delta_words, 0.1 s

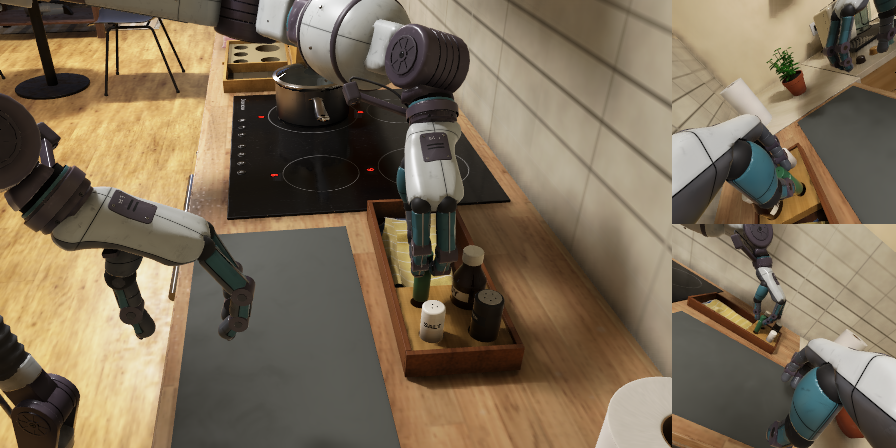R -157 430 498, 10 100 1, 99 -10 3, 68, tips 21 13 154, 30 102 155, 6 102 154. L 110 465 657, 1 100 -6, -11 6 99, 13, tips 23 -41 153, 29 -74 154, 6 -74 155. Base. Camera 1483, 0 53 85, 100 0 0

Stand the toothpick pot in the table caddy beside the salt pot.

R right 0 open 1t500500500i500500500m500500500 L left 1 down 1 close 13t501492498i500505499m500504499 B500500500
